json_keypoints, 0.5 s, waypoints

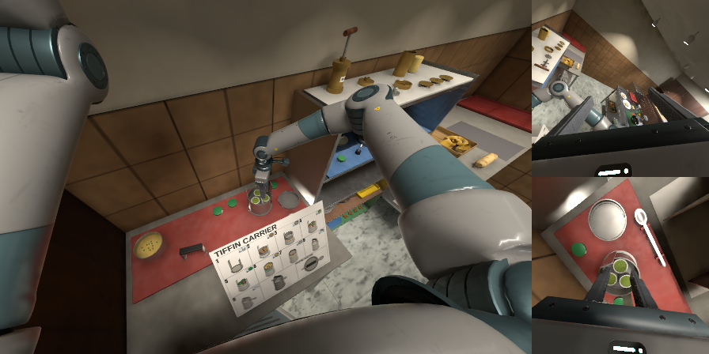R 625 -145 140, 0 0 -100, -89 45 0, 46. L 342 -88 990, -23 -94 -24, -63 -5 77, 128. Head -15 48. Camera 134 -21 807, 64 -17 -75, -26 -97 0
{"right": {"points": [625.4, -145.3, 259.8, 654.7, -160.0, 139.8, 596.0, -130.3, 139.8]}, "left": {"points": [370.1, 25.4, 1019.7, 295.6, -91.0, 1047.6, 388.9, -84.2, 932.9]}, "head": [-0.261, 0.836]}

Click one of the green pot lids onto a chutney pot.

{"right": {"points": [702.6, -138.3, 256.8, 744.7, -138.7, 136.9, 660.9, -137.6, 136.7]}, "left": {"points": [370.1, 25.7, 1019.8, 295.5, -90.6, 1047.6, 388.9, -83.8, 933.0]}}
